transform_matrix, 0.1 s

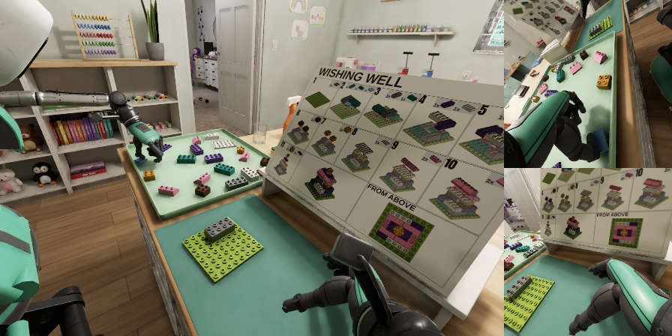R 462 -292 64, 0 70 -72, 100 0 0, 96, tips 15 -12 123, 21 106 124, 4 106 125, -13 107 122, -28 104 102. L 473 371 14, 0 -1 -100, -40 92 -1, 26, tips 16 -18 106, 16 -75 107, 6 -44 74, -10 -41 66, -21 -39 60. Camera 222 -382 393, 62 62 -48, 72 -70 4
right matrix: 0.002 1.000 -0.003 0.462 0.716 0.001 0.698 -0.292 0.698 -0.003 -0.716 0.064; gripper: 0.096; thumb: 0.015 -0.012 0.123; index: 0.021 0.106 0.124; middle: 0.004 0.106 0.125; ring: -0.013 0.107 0.122; little: -0.028 0.104 0.102
left matrix: -0.915 -0.403 0.003 0.473 -0.403 0.915 -0.006 0.371 -0.001 -0.007 -1.000 0.014; gripper: 0.026; thumb: 0.016 -0.018 0.106; index: 0.016 -0.075 0.107; middle: 0.006 -0.044 0.074; ring: -0.010 -0.041 0.066; little: -0.021 -0.039 0.060

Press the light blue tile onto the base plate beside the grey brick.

right matrix: 0.002 1.000 -0.003 0.463 0.716 0.001 0.698 -0.292 0.698 -0.004 -0.716 0.064
left matrix: -0.917 -0.400 0.002 0.471 -0.400 0.917 -0.004 0.374 0.000 -0.004 -1.000 0.014; gripper: 0.027; thumb: 0.016 -0.018 0.107; index: 0.016 -0.075 0.108; ring: -0.010 -0.041 0.065; little: -0.022 -0.039 0.059
